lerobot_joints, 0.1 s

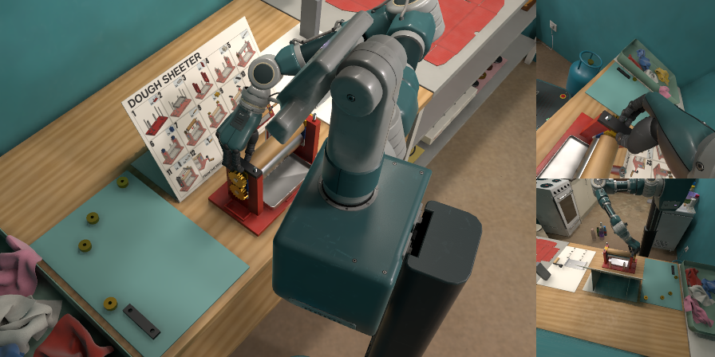R joints 72 89 -99 116 115 -44 -68, 355 -274 182, 0 2 -100, 26 97 1, 17, tips 15 28 124, 23 60 125, 6 60 126, -10 43 56, -22 41 51. Torso joints 843. Base. Camera -39 460 1220, 25 -55 -80, -91 -41 0
{"j1.pos": 71.7, "j2.pos": 89.5, "j3.pos": -99.2, "j4.pos": 116.5, "j5.pos": 115.3, "j6.pos": -44.1, "j7.pos": -68.1, "grip.pos": 18, "thumb_x.pos": 14.7, "thumb_y.pos": 28.2, "thumb_z.pos": 124.4, "index_x.pos": 23.2, "index_y.pos": 60.5, "index_z.pos": 125.0, "middle_x.pos": 6.2, "middle_y.pos": 60.2, "middle_z.pos": 125.7, "ring_x.pos": -10.0, "ring_y.pos": 43.0, "ring_z.pos": 55.9, "little_x.pos": -21.8, "little_y.pos": 41.4, "little_z.pos": 50.7, "t1.pos": 843.5, "forward.pos": 0.0, "left.pos": 0.0, "turn_left.pos": 0.0}

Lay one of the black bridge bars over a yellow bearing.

{"j1.pos": 71.7, "j2.pos": 89.5, "j3.pos": -99.1, "j4.pos": 116.5, "j5.pos": 115.4, "j6.pos": -44.2, "j7.pos": -68.2, "grip.pos": 4, "thumb_x.pos": 14.8, "thumb_y.pos": 29.2, "thumb_z.pos": 124.4, "index_x.pos": 23.3, "index_y.pos": 60.5, "index_z.pos": 126.0, "middle_x.pos": 6.2, "middle_y.pos": 59.2, "middle_z.pos": 125.7, "ring_x.pos": -10.2, "ring_y.pos": 43.3, "ring_z.pos": 55.7, "little_x.pos": -21.4, "little_y.pos": 41.4, "little_z.pos": 50.7, "t1.pos": 843.5, "forward.pos": 0.0, "left.pos": -0.2, "turn_left.pos": 0.0}
